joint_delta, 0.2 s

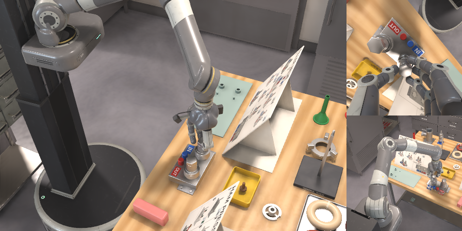R joints -24 68 -57 87 43 71 166, 665 -129 118, 0 0 -100, -57 82 0, 32, tips 0 -26 176, 30 15 176, 0 30 179, -30 16 176. Torso joints 921. Camera 958 -1055 1206, -28 65 -70, 93 36 -4

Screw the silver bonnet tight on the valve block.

R499500501502501499501499t500500500i500501500m500502500r500500500
